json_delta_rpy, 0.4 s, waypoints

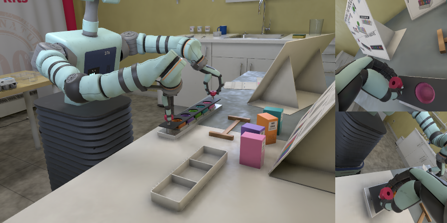R 609 -178 71, 0 0 -100, -50 87 0, 22, tips 12 21 104, 20 56 106, 5 55 105. L 623 134 72, 0 0 -100, -71 -70 0, 23, tips 12 -20 104, 20 -55 105, 6 -55 105. Base. Camera 1070 -879 384, -52 79 -33, 84 54 -5

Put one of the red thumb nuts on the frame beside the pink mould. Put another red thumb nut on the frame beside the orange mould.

{"right": {"position": {"x": -0.5, "y": 0.5, "z": -3.0}, "rotation": {"roll": 0.0, "pitch": -0.1, "yaw": 0.0}, "grip": 0.09, "thumb": {"thumb_x": 0.8, "thumb_y": 10.7, "thumb_z": -2.2}, "index": {"index_x": -0.9, "index_y": -6.0, "index_z": -1.4}, "middle": {"middle_x": 0.0, "middle_y": -4.4, "middle_z": -1.5}}, "left": {"position": {"x": -1.1, "y": 0.8, "z": -3.1}, "grip": 0.10, "thumb": {"thumb_x": 1.4, "thumb_y": -9.8, "thumb_z": -1.9}, "index": {"index_x": -0.8, "index_y": 5.4, "index_z": -1.3}, "middle": {"middle_x": -0.2, "middle_y": 4.5, "middle_z": -1.5}}, "base": {"forward": -0.1, "left": -0.2, "turn_left": 0.0}}
